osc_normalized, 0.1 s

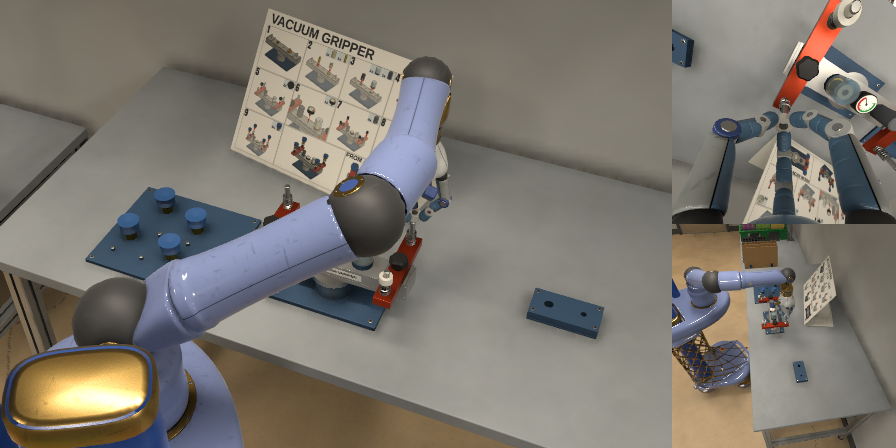R 356 -446 181, 0 0 -100, 53 85 0, 16, tips 0 -16 146, 14 8 146, -14 8 146. Base. Camera -682 -165 1145, 72 -10 -68, -13 -99 1

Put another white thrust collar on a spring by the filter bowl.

[0.000, 0.000, -0.007, 0.000, 0.000, 0.000, 0.98, 0.000, 0.000, 0.000, 0.000, 0.000, 0.000, 0.000, 0.000, 0.000, 0.000, 0.000, 0.000]
